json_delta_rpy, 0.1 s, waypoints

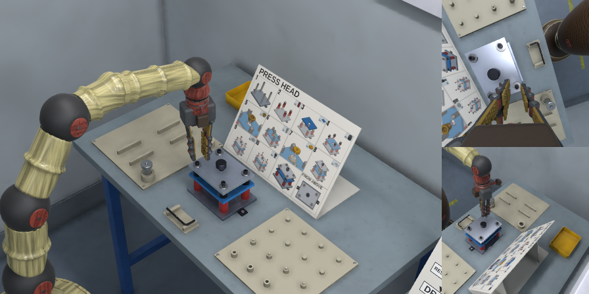R 621 -61 158, -1 0 -100, -86 51 1, 25. Base. Camera -514 -1050 1470, 59 47 -65, 62 -79 -1

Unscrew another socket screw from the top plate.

{"arm": {"position": {"x": 1.4, "y": 11.1, "z": -12.1}, "rotation": {"roll": -0.2, "pitch": -0.6, "yaw": -36.4}}, "base": {"forward": -0.4, "left": -0.5, "turn_left": 0.0}}
